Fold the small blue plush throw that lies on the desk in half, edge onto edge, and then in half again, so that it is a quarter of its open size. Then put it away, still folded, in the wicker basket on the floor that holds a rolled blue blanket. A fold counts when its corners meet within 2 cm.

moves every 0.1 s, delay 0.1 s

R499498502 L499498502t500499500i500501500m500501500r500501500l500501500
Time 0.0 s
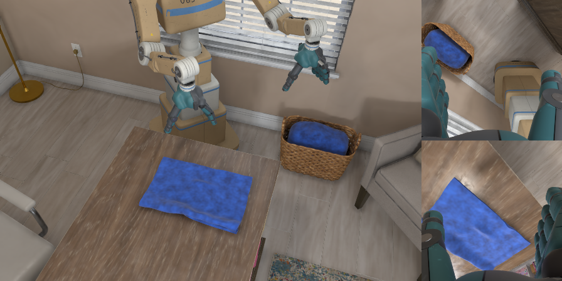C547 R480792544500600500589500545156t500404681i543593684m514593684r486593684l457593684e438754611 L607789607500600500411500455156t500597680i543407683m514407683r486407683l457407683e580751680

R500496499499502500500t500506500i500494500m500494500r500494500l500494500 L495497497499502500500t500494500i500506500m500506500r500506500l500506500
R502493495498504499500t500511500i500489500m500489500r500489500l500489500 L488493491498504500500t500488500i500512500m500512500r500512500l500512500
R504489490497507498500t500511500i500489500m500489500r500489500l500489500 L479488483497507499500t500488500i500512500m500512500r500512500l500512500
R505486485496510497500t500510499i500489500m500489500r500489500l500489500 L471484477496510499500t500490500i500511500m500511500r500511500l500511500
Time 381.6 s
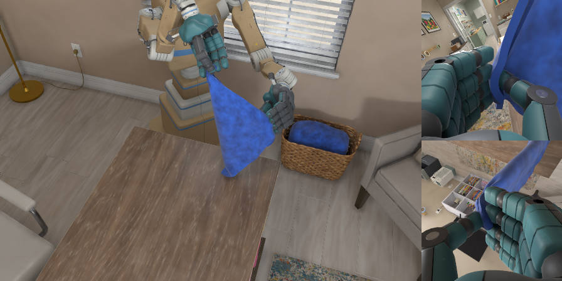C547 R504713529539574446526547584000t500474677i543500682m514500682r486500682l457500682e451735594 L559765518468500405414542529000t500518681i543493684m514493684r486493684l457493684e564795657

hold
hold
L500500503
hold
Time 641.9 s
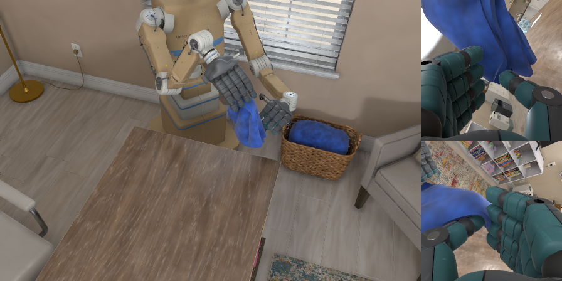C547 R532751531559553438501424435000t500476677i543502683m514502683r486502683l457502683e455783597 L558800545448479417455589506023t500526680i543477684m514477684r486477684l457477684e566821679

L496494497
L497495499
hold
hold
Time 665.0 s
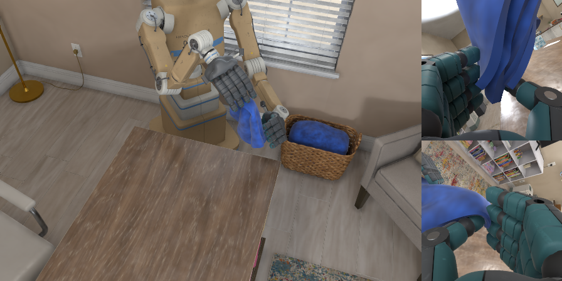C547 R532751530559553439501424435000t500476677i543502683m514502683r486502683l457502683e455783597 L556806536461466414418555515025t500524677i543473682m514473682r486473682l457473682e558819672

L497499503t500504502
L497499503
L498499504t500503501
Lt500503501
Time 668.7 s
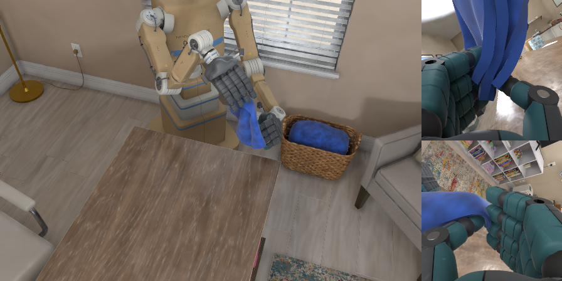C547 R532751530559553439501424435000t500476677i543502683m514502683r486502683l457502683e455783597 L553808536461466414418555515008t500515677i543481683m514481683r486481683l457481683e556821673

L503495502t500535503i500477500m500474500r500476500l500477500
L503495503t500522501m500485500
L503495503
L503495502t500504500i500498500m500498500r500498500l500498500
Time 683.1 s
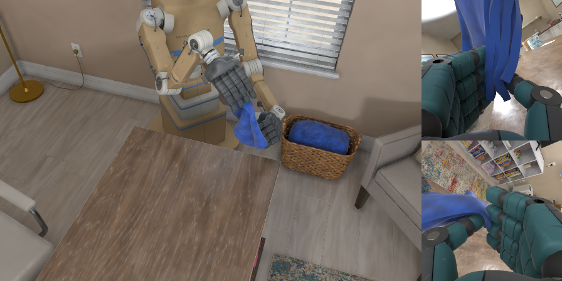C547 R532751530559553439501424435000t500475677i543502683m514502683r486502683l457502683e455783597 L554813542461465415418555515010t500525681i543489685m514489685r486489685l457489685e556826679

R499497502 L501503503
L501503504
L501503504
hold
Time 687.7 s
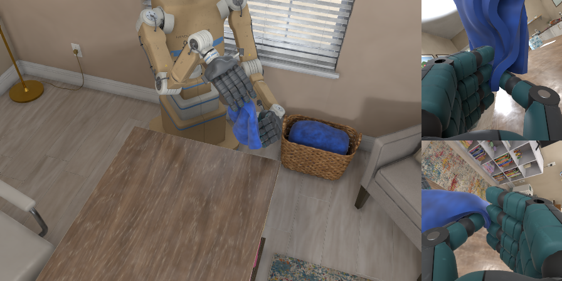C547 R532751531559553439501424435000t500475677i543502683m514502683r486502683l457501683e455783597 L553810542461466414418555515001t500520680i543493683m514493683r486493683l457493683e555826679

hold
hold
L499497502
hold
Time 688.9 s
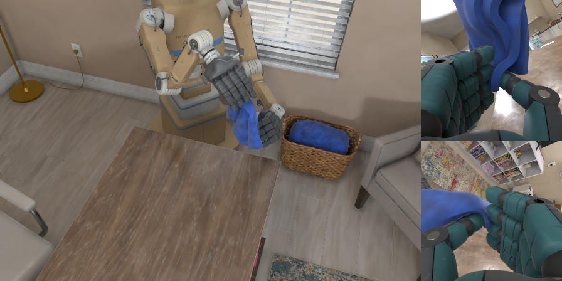C547 R532751531559553439501424435000t500475677i543502683m514502683r486502683l457501683e455783597 L553810542461466414418555515001t500520680i543493683m514493683r486493683l457493683e555826679

hold
L499498500
L499498499
L499498498
L500499498
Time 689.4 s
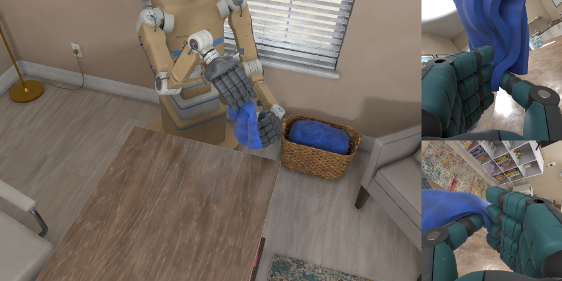C547 R532751531559553439501424435000t500475677i543502683m514502683r486502683l457501683e455783597 L553810541461466414418555515001t500520680i543493683m514493683r486493683l457493683e555825677

hold
hold
hold
L500497502t500479490i500508496m500508496r500508496l500508496
L501496502t500493496i500495499m500495499r500495499l500494499
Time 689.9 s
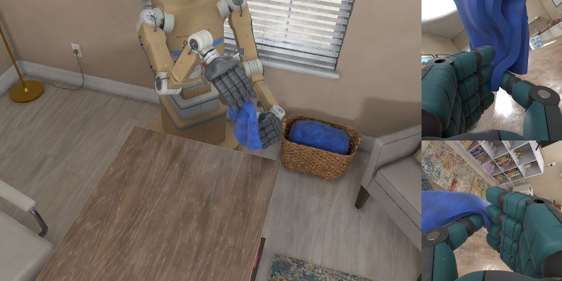C547 R532751531559553439501424435000t500475677i543502683m514502683r486502683l457501683e455783597 L553810540461466414418555515001t500520680i543493683m514493683r486493683l457493683e556824677

L502495502t500512499i500477500m500477500r500477500l500477500
L502496502t500522501i500471500m500471500r500471500l500471500
L502496502t500526501m500474500r500474500
L502496502t500518501i500485500m500484500r500484500l500485500
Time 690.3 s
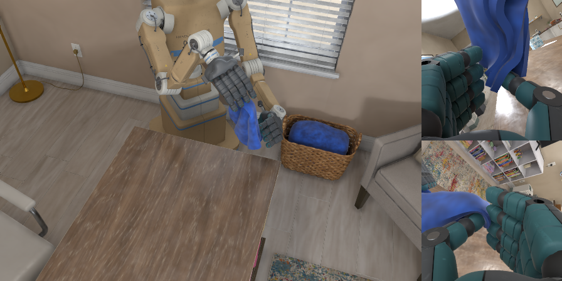C547 R532751531559553439501424435000t500475677i543502683m514502683r486502683l457501683e455783597 L554810540461466414418555515040t500533680i543468684m514468684r486468684l457468684e556824677

L502496502t500509500m500493500r500493500
L502496502
L502496502
L502496502
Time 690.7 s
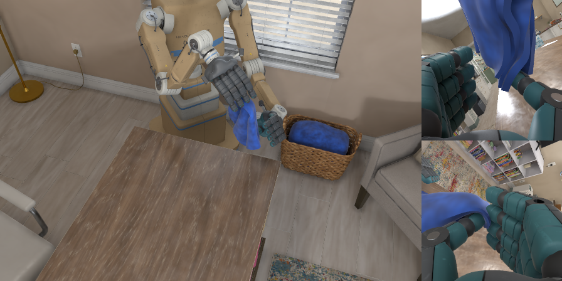C547 R532751531559553439501424435000t500475677i543502683m514502683r486502683l457501683e455783597 L555809540461466414418555515055t500542680i543461684m514461684r486461684l457461684e557823676

L502496502
L502496502
L501496502
L501496502
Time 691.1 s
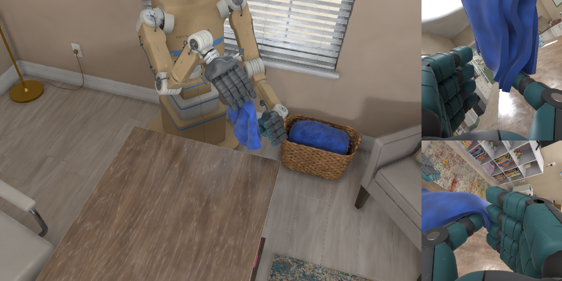C547 R532751531559553439501424435000t500475677i543502683m514502683r486502683l457501683e455783597 L557808539461466414418555515055t500542680i543461684m514461684r486461684l457461684e558823676

L502496502
L502496502
L501496502
L501496502
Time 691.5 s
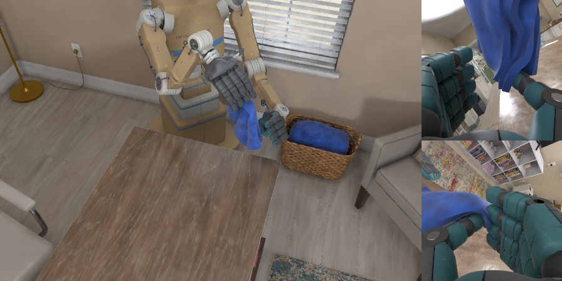C547 R532751531559553439501424435000t500475677i543502683m514502683r486502683l457501683e455783597 L558808539461466414418555515055t500542680i543461684m514461684r486461684l457461684e559822676

hold
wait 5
L498498503
L496499503
L494501503
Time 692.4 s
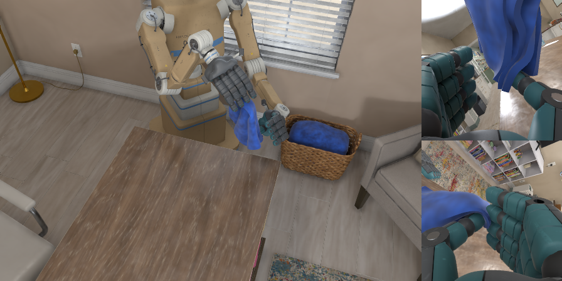C547 R532751531559553439501424435000t500475677i543502683m514502683r486502683l457501683e455783597 L558808540461466414418555515055t500542680i543461684m514461684r486461684l457461684e558823676

L493502503
L494502503
L494502503
L495501503
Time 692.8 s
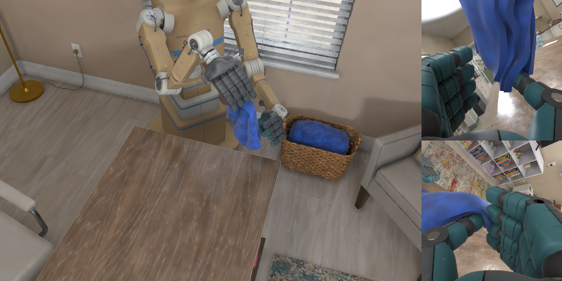C547 R532751531559553439501424435000t500475677i543502683m514502683r486502683l457501683e455783597 L555809540461466414418555515055t500542680i543461684m514461684r486461684l457461684e557824677

L495500503
L497499503
hold
hold
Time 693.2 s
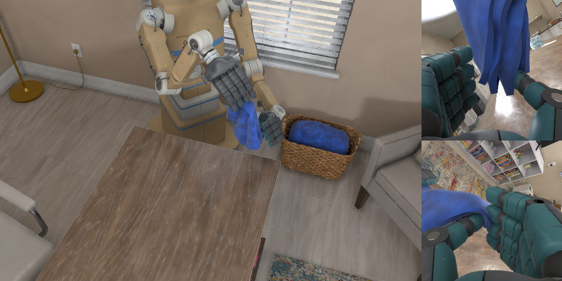C547 R532751531559553439501424435000t500475677i543502683m514502683r486502683l457501683e455783597 L554810540461466414418555515055t500542680i543461684m514461684r486461684l457461684e556824677

hold
hold
hold
hold
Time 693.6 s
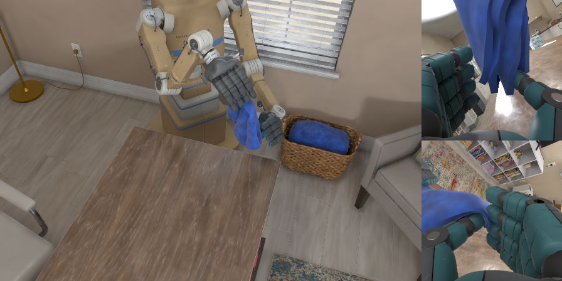C547 R532751531559553439501424435000t500475677i543502683m514502683r486502683l457501683e455783597 L554810540461466414418555515055t500542680i543461684m514461684r486461684l457461684e556824677

hold
hold
hold
L499497501
L499497499
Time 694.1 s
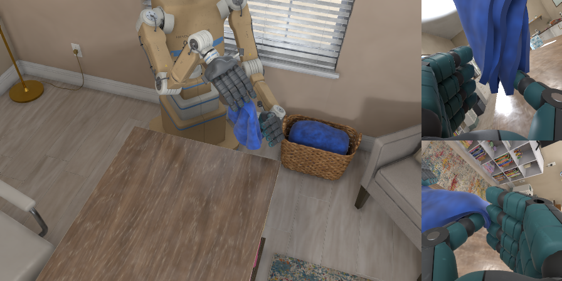C547 R532751531559553439501424435000t500475677i543502683m514502683r486502683l457501683e455783597 L554810540461466414418555515055t500542680i543461684m514461684r486461684l457461684e556824677

L498497498
L498498498
L498498498
L499497499
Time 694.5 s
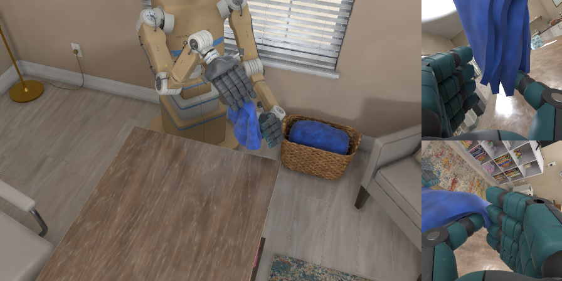C547 R532751530559553438501424435000t500475677i543502683m514502683r486502683l457501683e455783597 L553810538461466414418555515055t500542680i543461684m514461684r486461684l457461684e556822675

hold
hold
L499498502
hold
hold
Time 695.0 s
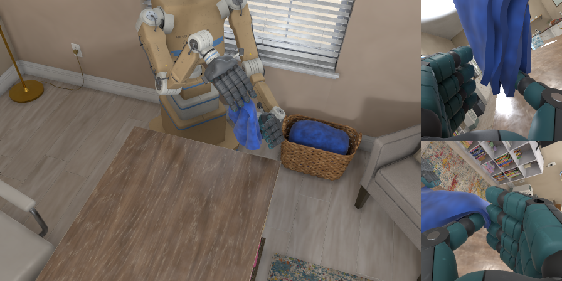C547 R532751531559553439501424435000t500475677i543502683m514502683r486502683l457501683e455783597 L553810537461466414418555515055t500542680i543461684m514461684r486461684l457461684e556822674

hold
Lt500499500i500502500m500502500r500502500l500502500
Lt500496500i500505500m500505500r500505500l500505500
hold
L499498503t500496500i500505500m500505500r500505500l500505500
Lt500496500i500505500m500505500r500505500l500505500
Lt500496500i500505500m500505500r500505500l500505500
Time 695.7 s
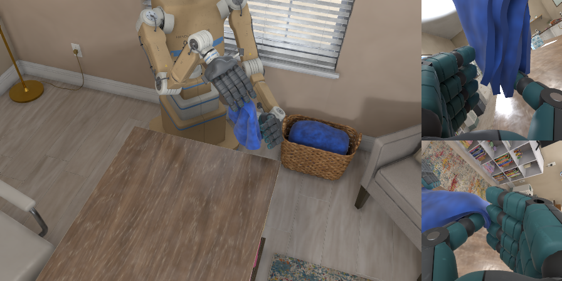C547 R532751531559553439501424435000t500475677i543502683m514502683r486502683l457501683e455783597 L553810538461466414418555515047t500539680i543466683m514466683r486466683l457466683e556822674

Lt500496500i500505500m500505500r500505500l500505500
Lt500496500i500505500m500505500r500505500l500505500
Lt500496500i500505500m500505500r500505500l500505500
Lt500496500i500505500m500505500r500505500l500505500
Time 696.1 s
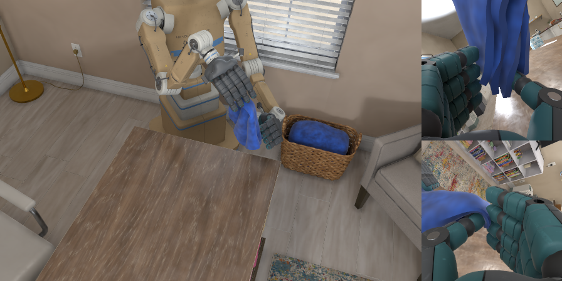C547 R532751531559553439501424435000t500475677i543502683m514502683r486502683l457501683e455783597 L553810538461466414418555515037t500535680i543472683m514472683r486472683l457472683e556822674

Lt500496500i500505500m500505500r500505500l500505500
Lt500496500i500505500m500505500r500505500l500505500
Lt500496500i500505500m500505500r500505500l500505500
Lt500496500i500505500m500505500r500505500l500505500
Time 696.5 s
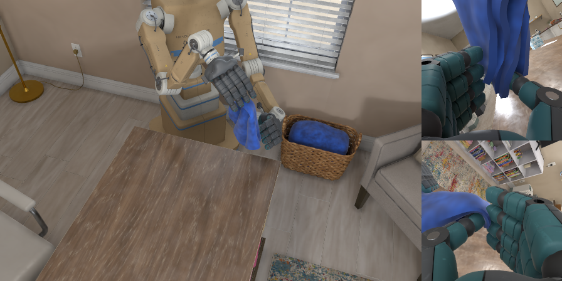C547 R532751531559553439501424435000t500475677i543502683m514502683r486502683l457501683e455783597 L553810538461466414418555515027t500531680i543478683m514478683r486478683l457478683e556822674

Lt500496500i500505500m500505500r500505500l500505500
Lt500496500i500505500m500505500r500505500l500505500
Lt500496500i500505500m500505500r500505500l500505500
Lt500496500i500505500m500505500r500505500l500505500
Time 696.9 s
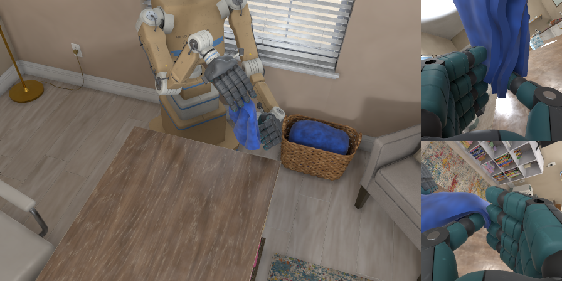C547 R532751531559553439501424435000t500475677i543502683m514502683r486502683l457501683e455783597 L553810538461466414418555515017t500527680i543484683m514484683r486484683l457484683e556822674

Lt500496500i500505500m500505500r500505500l500505500
Lt500496500i500505500m500505500r500505500l500505500
Li500505500m500505500r500505500l500505500
Lt500496500i500505500m500505500r500505500l500505500
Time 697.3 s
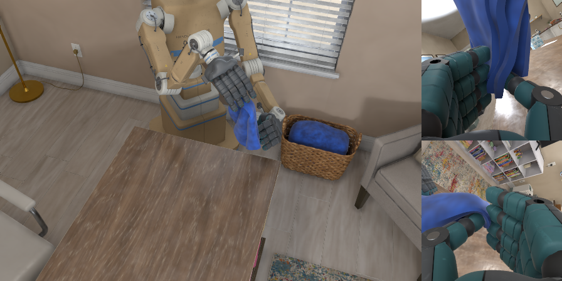C547 R532751531559553439501424435000t500475677i543502683m514502683r486502683l457501683e455783597 L553810538461466414418555515009t500524680i543489684m514489684r486489684l457489684e556822674

Li500505500m500505500r500505500l500505500
Lt500496500i500505500m500506500r500505500l500505500
Lt500497499i500502499m500502499r500502499l500502499
Lt500486495i500506497m500506497r500506497l500506497
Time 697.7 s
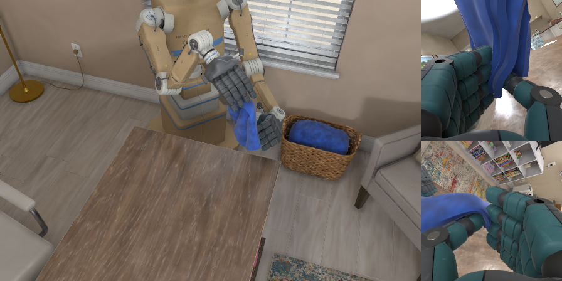C547 R532751531559553439501424435000t500475677i543502683m514502683r486502683l457501683e455783597 L553810538461466414418555515005t500524681i543493684m514493684r486493684l457493684e556822674

Lt500477490i500510495m500510495r500510495l500510495
Lt500474489i500511495m500511495r500511495l500511495
hold
hold
L499498502
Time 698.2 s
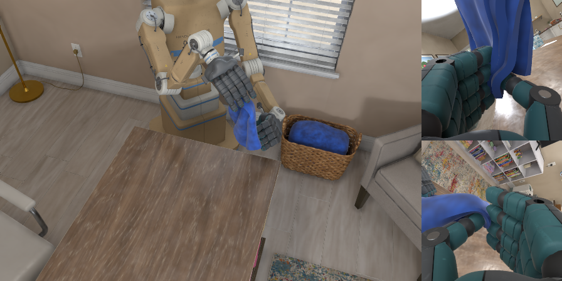C547 R532751531559553439501424435000t500475677i543502683m514502683r486502683l457501683e455783597 L553810538461466414418555515001t500521680i543495683m514494683r486494683l457495683e556822674

L498498502
L498498503
hold
L499498503
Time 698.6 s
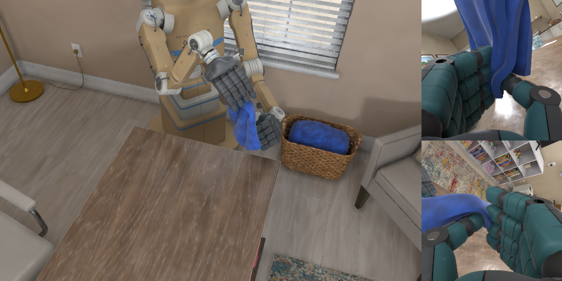C547 R532751531559553439501424435000t500475677i543502683m514502683r486502683l457501683e455783597 L553810538461466414418555515001t500521680i543495683m514494683r486494683l457495683e556822674

L498498502
hold
hold
L499498503
L498498503
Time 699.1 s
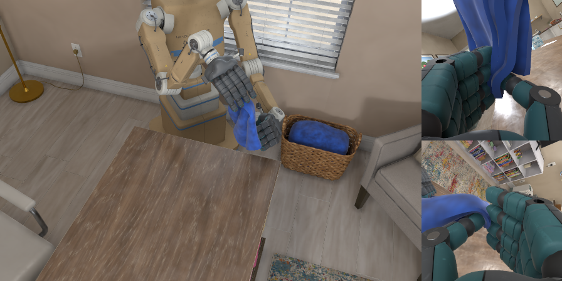C547 R532751530559553439501424435000t500475677i543502683m514502683r486502683l457501683e455783597 L552811537461466414418555515001t500521680i543495683m514494683r486494683l457495683e555822674

hold
L499498503
L499498503
hold
L498498502
hold
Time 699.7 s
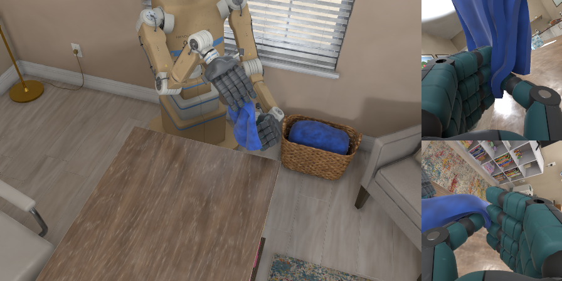C547 R532751531559553439501424435000t500475677i543502683m514502683r486502683l457501683e455783597 L552811538461466414418555515001t500521680i543495683m514494683r486494683l457495683e555822674

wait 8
L500498503
hold
hold
hold
Lt500479490i500508496m500508496r500508496l500508496
Lt500492496i500495499m500495499r500495499l500495499
L500498503t500511500i500478501m500478501r500478501l500478501
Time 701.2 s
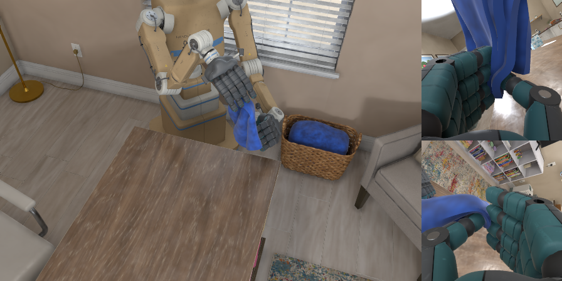C547 R532751531559553439501424435000t500475677i543502683m514502683r486502683l457501683e455783597 L552811538461466414418555515002t500521679i543493683m514493683r486493683l457493683e555822675

Lt500520501i500471500m500471500r500471500l500471500
Lt500523501m500474500r500475500
Lt500516501i500485500m500483500r500484500l500485500
Li500493500m500493500r500493500l500493500
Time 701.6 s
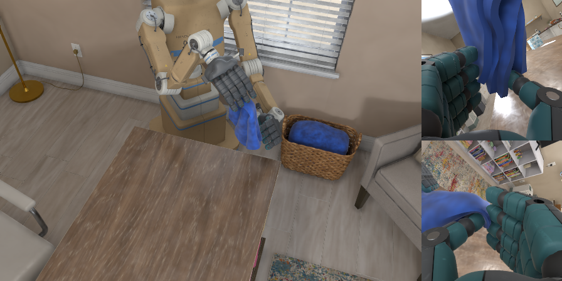C547 R532751531559553439501424435000t500475677i543502683m514502683r486502683l457501683e455783597 L552811538461466414418555515047t500538680i543465684m514465684r486465684l457465684e555822675

Lt500503500
hold
hold
hold
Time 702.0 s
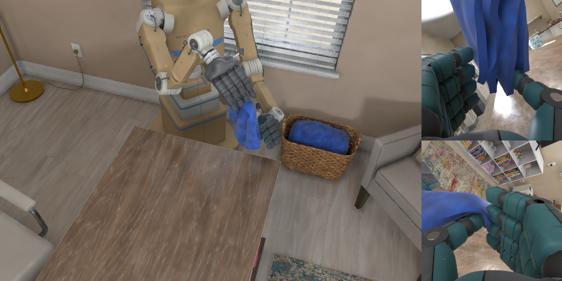C547 R532751531559553439501424435000t500475677i543502683m514502683r486502683l457501683e455783597 L552811538461466414418555515052t500541680i543462684m514462684r486462684l457462684e555822675

hold
hold
L500497502
hold
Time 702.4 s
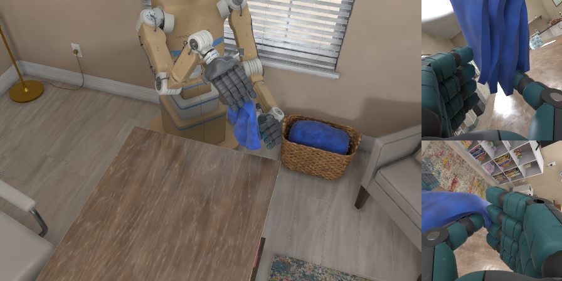C547 R532751531559553439501424435000t500475677i543502683m514502683r486502683l457501683e455783597 L552811538461466414418555515052t500541680i543462684m514462684r486462684l457462684e555822674

L500496503
hold
hold
L500497502
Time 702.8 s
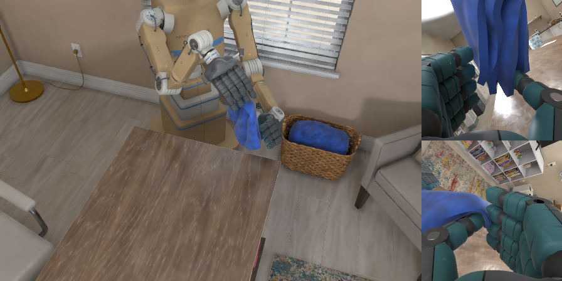C547 R532751531559553439501424435000t500475677i543502683m514502683r486502683l457501683e455783597 L552811538461466414418555515052t500541680i543462684m514462684r486462684l457462684e555822675

hold
hold
L500497503
hold
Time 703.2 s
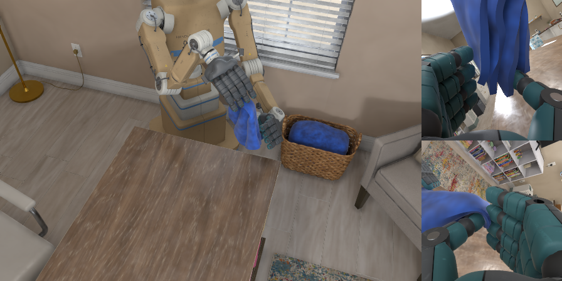C547 R532751531559553439501424435000t500475677i543502683m514502683r486502683l457501683e455783597 L552811538461466414418555515052t500541680i543462684m514462684r486462684l457462684e555822675

hold
L500497502
hold
hold
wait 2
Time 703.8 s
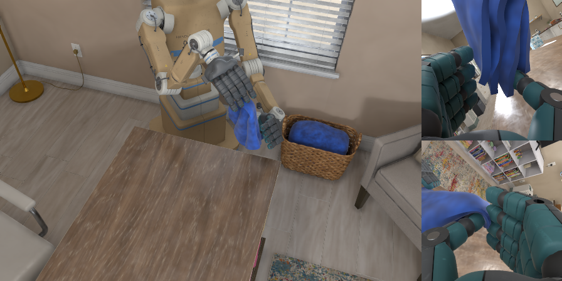C547 R532751531559553439501424435000t500475677i543502683m514502683r486502683l457501683e455783597 L553811538461466414418555515052t500541680i543462684m514462684r486462684l457462684e556822674

L499497500
L499497498
L498497496
L498498496
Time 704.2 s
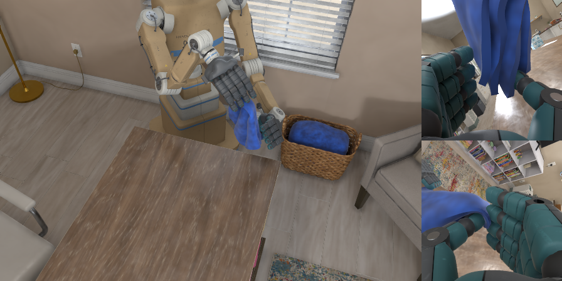C547 R532751531559553438501424435000t500475677i543502683m514502683r486502683l457501683e455783597 L552810536461466414418555515052t500541680i543462684m514462684r486462684l457462684e556820672

L498497497
L498497499
L499497501
hold
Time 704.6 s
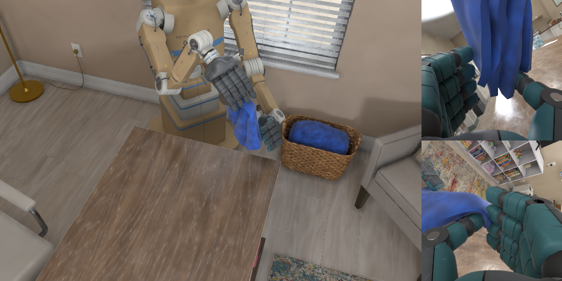C547 R532751530559553439501424435000t500475677i543502683m514502683r486502683l457501683e455783597 L552811534461466414418555515052t500541680i543462684m514462684r486462684l457462684e556818670

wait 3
Lt500498500i500503500m500503500r500503500l500503500
L499497503t500495500i500505500m500505500r500505500l500505500
Li500505500m500505500r500505500l500505500
Lt500495500i500505500m500505500r500505500l500505500
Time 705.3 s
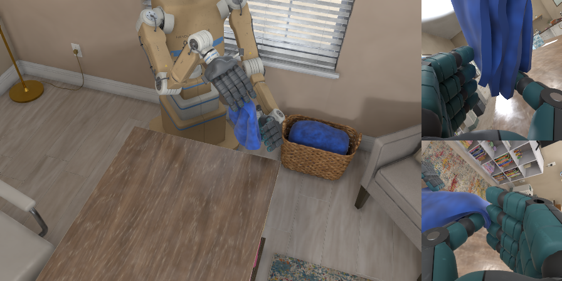C547 R532751531559553439501424435000t500475677i543502683m514502683r486502683l457501683e455783597 L552811534461466414418555515048t500539680i543465684m514465684r486465684l457465684e556818670

Lt500495500i500505500m500505500r500505500l500505500
Lt500495500i500505500m500505500r500505500l500505500
Lt500495500i500505500m500505500r500505500l500505500
Lt500495500i500505500m500505500r500505500l500505500
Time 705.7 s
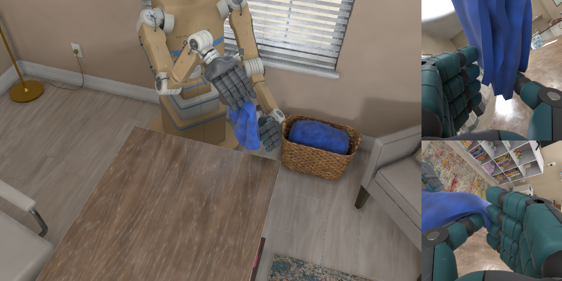C547 R532751531559553439501424435000t500475677i543502683m514502683r486502683l457501683e455783597 L552811534461466414418555515037t500534680i543471684m514471684r486471684l457471684e556818670

Lt500495500i500505500m500505500r500505500l500505500
Lt500495500i500505500m500505500r500505500l500505500
Lt500495500i500505500m500505500r500505500l500505500
Lt500495500i500505500m500505500r500505500l500505500
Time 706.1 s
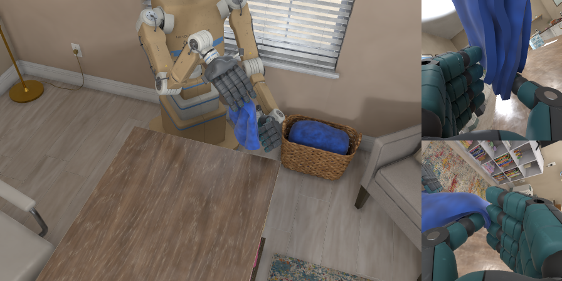C547 R532751531559553439501424435000t500475677i543502683m514502683r486502683l457501683e455783597 L552811534461466414418555515026t500529680i543477684m514477684r486477684l457477684e556818670

Lt500495500i500505500m500505500r500505500l500505500
Lt500496500i500505500m500505500r500505500l500505500
Lt500496500i500505500m500505500r500505500l500505500
Lt500496500i500505500m500505500r500505500l500505500
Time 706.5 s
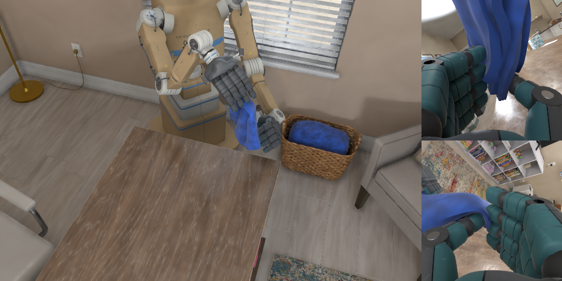C547 R532751531559553439501424435000t500475677i543502683m514502683r486502683l457501683e455783597 L552811534461466414418555515016t500524680i543483684m514483684r486483684l457483684e556818670

Lt500496500i500505500m500505500r500505500l500505500
Lt500496500i500505500m500505500r500505500l500505500
Lt500495500i500505500m500505500r500505500l500505500
Li500506500m500506500r500506500l500506500
